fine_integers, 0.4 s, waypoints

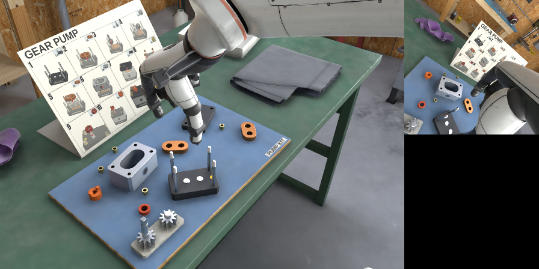R 582 -54 246, -3 -9 -100, 98 -20 -1, 59, tips 22 10 177, 22 119 178, 9 62 106, -14 57 95, -30 55 85. Base. Camera 199 396 708, 44 -62 -64, -82 -58 0
58169,-5363,24591,23941,19526,-1270,5913,2170,994,17663,2177,11900,17819,909,6174,10580,-1405,5704,9454,-3009,5511,8480,0,0,0

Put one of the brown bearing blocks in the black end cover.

62658,-9895,18960,25444,15708,-3103,3506,2168,2706,17660,2176,10390,17823,912,6174,10569,-1409,5711,9420,-2973,5513,8482,2,2,0
